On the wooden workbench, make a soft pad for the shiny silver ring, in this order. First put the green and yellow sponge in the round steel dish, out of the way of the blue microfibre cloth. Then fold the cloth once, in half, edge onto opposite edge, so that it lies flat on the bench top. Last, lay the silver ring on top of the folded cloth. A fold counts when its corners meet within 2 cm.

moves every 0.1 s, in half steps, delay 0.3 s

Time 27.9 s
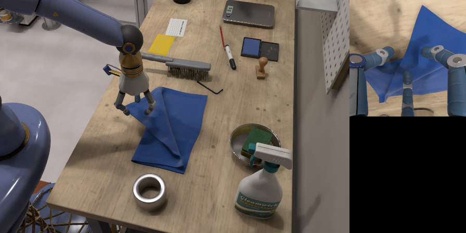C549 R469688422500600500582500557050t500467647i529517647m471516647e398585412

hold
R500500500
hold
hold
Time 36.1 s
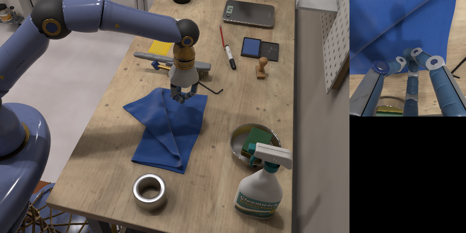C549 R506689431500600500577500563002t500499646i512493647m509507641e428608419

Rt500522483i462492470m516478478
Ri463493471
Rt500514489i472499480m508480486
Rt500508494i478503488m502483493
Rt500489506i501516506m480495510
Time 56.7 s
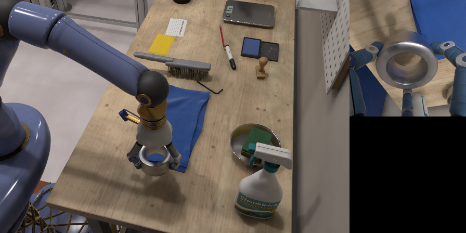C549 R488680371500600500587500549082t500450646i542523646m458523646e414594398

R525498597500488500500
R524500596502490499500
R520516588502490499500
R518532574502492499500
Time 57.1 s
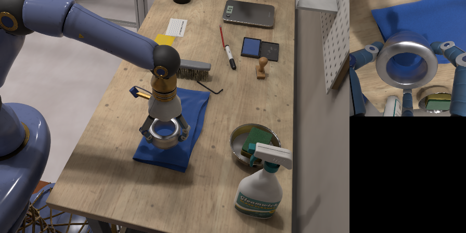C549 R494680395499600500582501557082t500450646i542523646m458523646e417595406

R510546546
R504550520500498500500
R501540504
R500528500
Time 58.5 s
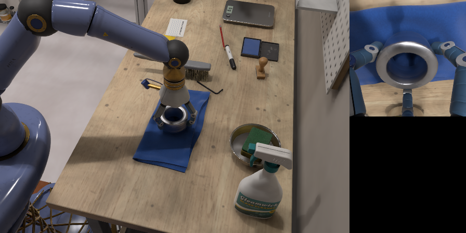C549 R499694417500600500577500564083t500449646i542524646m457524646e424602414

Rt500495500i505503500m495503500
Rt500490500i509506500m490506500
Ri510506500m490506500
hold
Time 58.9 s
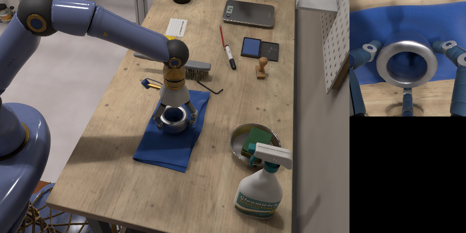C549 R499694417500600500577500564089t500446646i545525646m455526647e424602414

Ri503502500
hold
hold
hold
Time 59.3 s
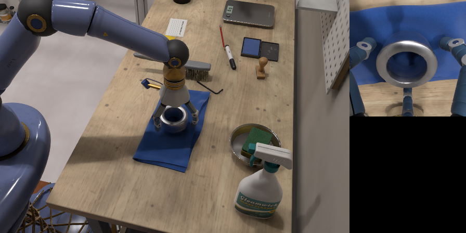C549 R499694417500600500577500564111t500437646i555531647m445532647e424602414

R500498500
R500486500
R500472500
R499456498
R497440500
R492424499
R483414499
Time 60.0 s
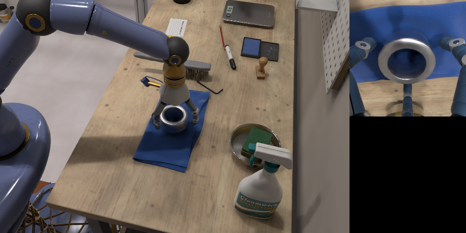C549 R499691417500600500577500564111t500437646i555531647m445532647e423601414

R472414498
R465418496
R466432494
R471450496
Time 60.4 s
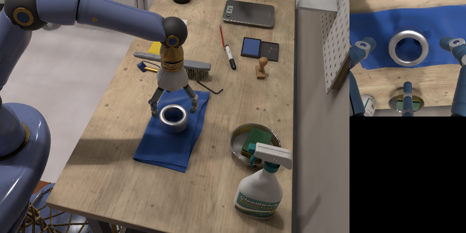C549 R497675417500600500577500564111t500437646i555531647m445532647e417597413

R483474499
hold
hold
R500500500
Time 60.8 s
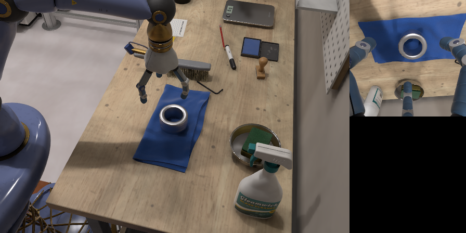C549 R490660416500600500577500564111t500437646i555531647m445532647e409591411

R500498500
hold
hold
hold
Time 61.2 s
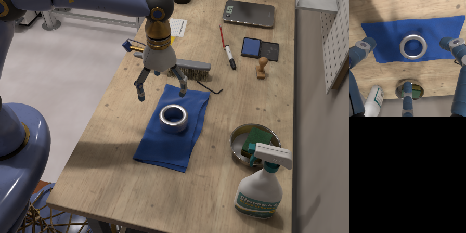C549 R489659416500600500577500564111t500437646i555531647m445532647e409590411

hold
hold
hold
hold
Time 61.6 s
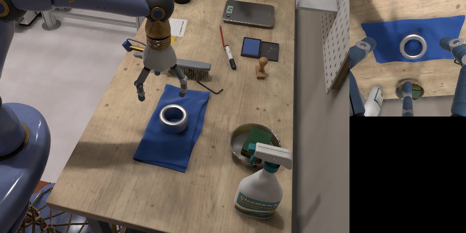C549 R489659416500600500577500564111t500437646i555531647m445532647e409591411

hold
hold
hold
hold
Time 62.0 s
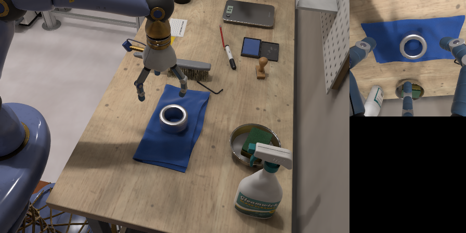C549 R489659416500600500577500564111t500437646i555531647m445532647e409591411

done
